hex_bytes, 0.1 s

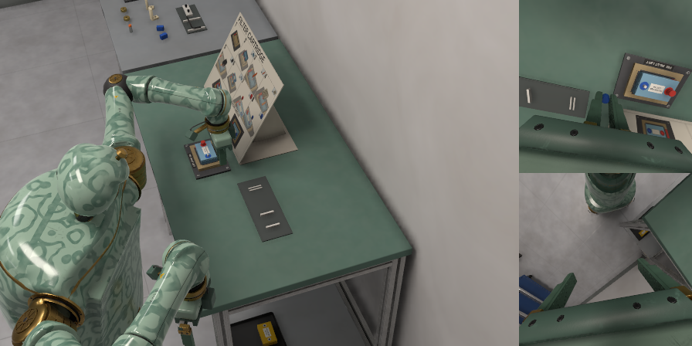R -191 1254 827, 0 100 1, 21 -1 98, 110. L -174 1377 1465, 0 100 -1, -31 1 95, 13. Base. Camera 1461, -3 70 71, 100 5 0

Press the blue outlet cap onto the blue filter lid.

8008008008008008000008258D7810800800800ED8800800800
